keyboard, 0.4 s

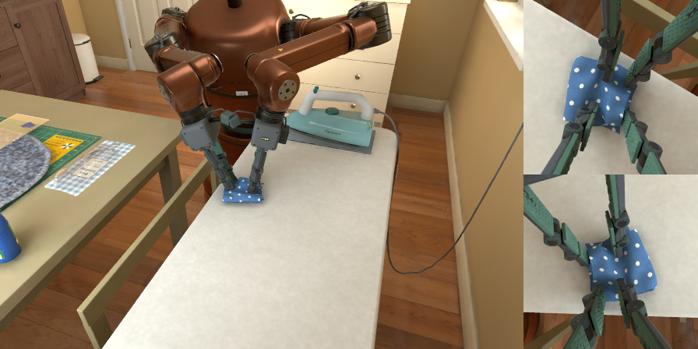R -84 575 776, 37 93 -5, -7 -2 -100, 19. L -19 576 774, -20 98 1, 8 1 100, 40. Camera 1302, 0 59 81, 100 0 0

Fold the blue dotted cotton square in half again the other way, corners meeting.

R> a2 r10 k1 L> x1
